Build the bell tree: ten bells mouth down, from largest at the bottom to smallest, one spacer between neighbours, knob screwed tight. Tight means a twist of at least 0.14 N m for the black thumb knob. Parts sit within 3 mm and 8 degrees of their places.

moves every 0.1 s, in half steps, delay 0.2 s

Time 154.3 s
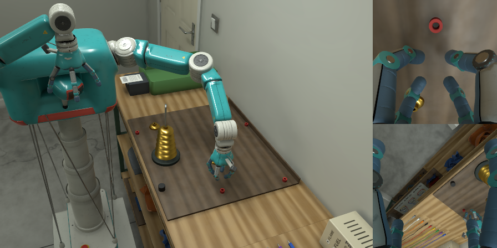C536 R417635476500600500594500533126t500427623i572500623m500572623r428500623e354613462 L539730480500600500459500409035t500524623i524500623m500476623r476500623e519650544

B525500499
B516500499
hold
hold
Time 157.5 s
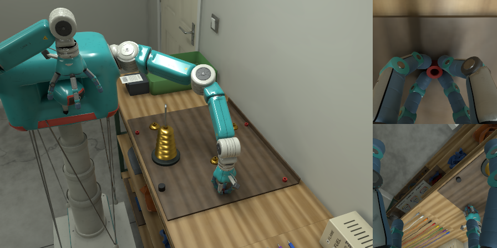C536 R420635467500600500594500533126t500427623i572500623m500572623r428500623e357613452 L542743471500600500458500409015t500514624i515500624m500485624r486500624e521657532

L499492502t500490495i486500493m500513493r514500492
L499478502
L499462502
L496444499
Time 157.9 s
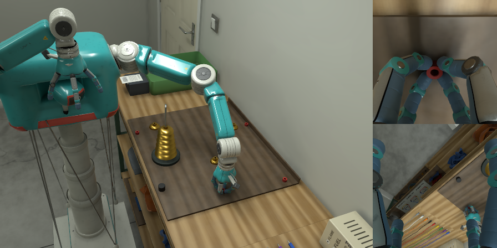C536 R420635467500600500594500533126t500427623i572500623m500572623r428500623e357613452 L542742471500600500458500409013t500513623i513500623m500487622r487500623e521657533

L490430497
L483416495
L474406495
L471400494
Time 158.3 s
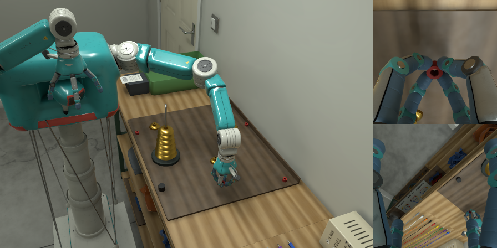C536 R420635467500600500594500533126t500427623i572500623m500572623r428500623e357613452 L541730471500600500458500409013t500513623i513500623m500487622r488500623e522650535

L471398494
L471400494
L471402494
L468402495
